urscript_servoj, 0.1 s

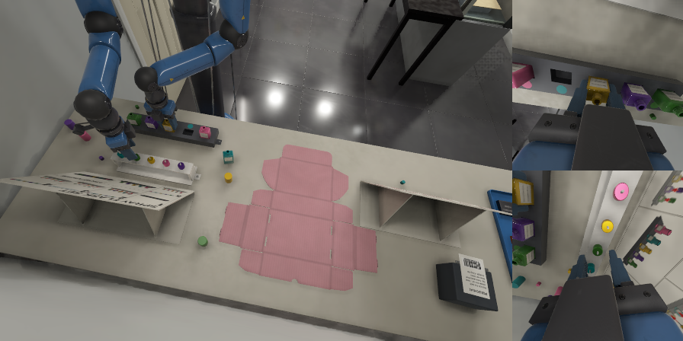R joints -22 12 85 0 -98 -98, 481 -55 123, -1 0 -100, 86 50 -1, 42. L joints -43 -6 95 0 -90 44, 311 -2 61, 0 1 -100, 1 -100 -1, 37. Torso joints 845. Base. Camera 813 396 827, -44 -3 -90, -18 98 6
servoj([-0.3802, 0.2146, 1.4836, 0.0026, -1.7035, -1.7171]) # right
rq_move(140) # right
servoj([-0.7584, -0.0977, 1.6597, -0.0039, -1.5682, 0.7696]) # left
rq_move(154) # left
set_torso([0.845])
set_base([0.000, 0.000, 0.0000])

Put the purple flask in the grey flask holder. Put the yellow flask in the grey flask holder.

servoj([-0.7582, -0.0967, 1.6503, -0.0038, -1.5588, 0.7694]) # left
rq_move(178) # left
set_base([0.000, 0.000, -0.0002])
